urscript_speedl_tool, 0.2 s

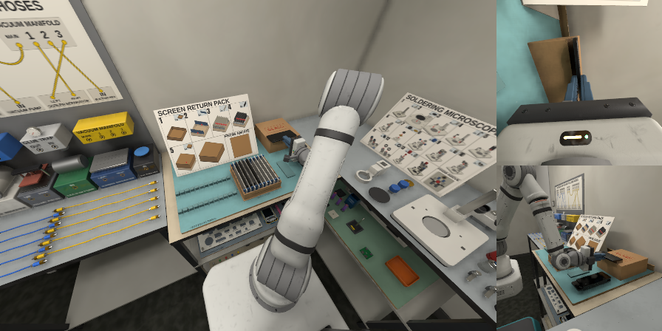R 187 513 671, -38 11 92, -4 -99 10, 6. Base. Head -23 46. Camera 612, 0 72 69, 100 0 0

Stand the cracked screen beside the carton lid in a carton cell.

speedl(in_tool([0.007, 0.111, -0.028, 0.04, 0.06, -0.03]), a=5)
rq_move(244)
set_base([0.000, 0.000, 0.00])
set_head([0.00, 0.00])
